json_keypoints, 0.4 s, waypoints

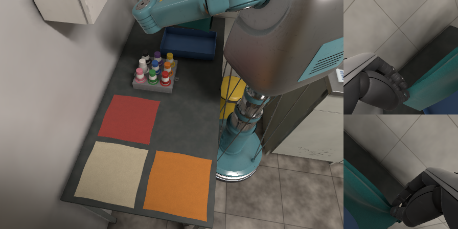R 432 48 254, -1 -1 -100, 84 -55 0, 0, tips 16 41 123, 20 54 124, 3 49 124. L 537 206 255, 0 0 -100, -84 54 0, 2, tips 16 -46 122, 20 -60 125, 4 -66 123. Base. Camera -425 640 885, 49 -22 -84, -41 -91 0
{"right": {"points": [432.8, 48.6, 373.9, 423.9, 53.3, 253.9, 440.6, 42.3, 253.9], "thumb": [16.1, 40.9, 122.9], "index": [19.9, 53.6, 124.3], "middle": [3.4, 49.1, 124.4]}, "left": {"points": [537.0, 205.3, 375.4, 527.4, 211.7, 255.4, 546.1, 199.7, 255.4], "thumb": [16.0, -45.8, 121.6], "index": [20.4, -60.1, 124.7], "middle": [4.5, -65.9, 123.1]}, "base": [0.0, 0.0, 0.000]}

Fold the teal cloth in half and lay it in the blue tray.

{"right": {"points": [426.4, 51.4, 373.0, 417.9, 57.1, 253.0, 434.6, 46.2, 253.0], "thumb": [17.6, 57.4, 116.0], "index": [20.4, 43.1, 120.0], "middle": [4.1, 44.4, 121.8]}, "left": {"points": [531.1, 209.1, 373.8, 522.4, 214.8, 253.8, 539.4, 204.2, 253.8], "thumb": [17.8, -58.2, 115.8], "index": [20.0, -47.9, 120.4], "middle": [4.4, -65.7, 123.0]}}
